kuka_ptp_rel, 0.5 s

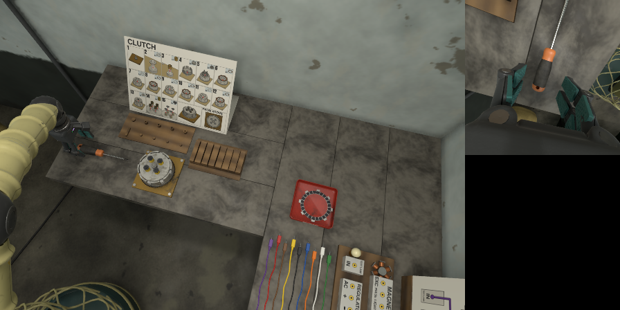R joints 135 -7 34 87 -24 -52 -57, 755 135 74, 0 1 -100, -98 -20 -1, 69. Torso joints 481. Base. Camera 543 -580 1071, 37 17 -91, 41 -91 0

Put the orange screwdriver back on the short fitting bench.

PTP_REL {A1 3.23, A2 1.21, A3 1.58, A4 -1.59, A5 1.37, A6 -5.26, A7 -0.92}
GRIP(80.3)
